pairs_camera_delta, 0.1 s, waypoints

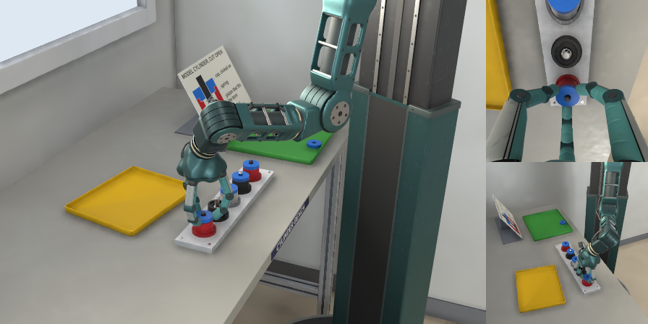R -83 107 1353, -1 90 45, 58 37 -73, 32, tips 0 -23 152, 22 13 152, -22 13 152. Base. Camera 1576, 1 -90 -45

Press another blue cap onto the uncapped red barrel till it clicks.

position x=+0 y=+9 z=+4 grip=-15 thumb thumb_x=+0 thumb_y=+21 thumb_z=-10 index index_x=-26 index_y=-15 index_z=-15 middle middle_x=+26 middle_y=-15 middle_z=-15 | base forward=+0 left=+0 turn_left=+0.0
